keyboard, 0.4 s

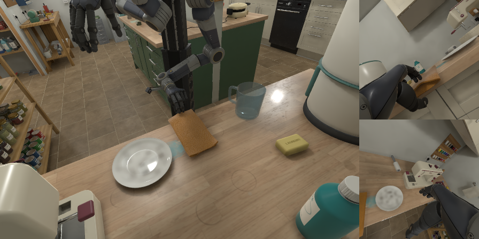R -208 121 495, 0 100 0, -33 0 -94, 96, tips 15 -12 123, 21 106 124, 4 106 125, -13 107 122, -28 104 102. L -51 482 618, 29 64 -71, -24 77 59, 50, tips 15 -14 124, 24 -79 125, 6 -80 126, -10 -41 66, -22 -39 59. Camera 487, -7 65 76, 99 10 0

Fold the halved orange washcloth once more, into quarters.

L> d9 f1 s23 k8 l3
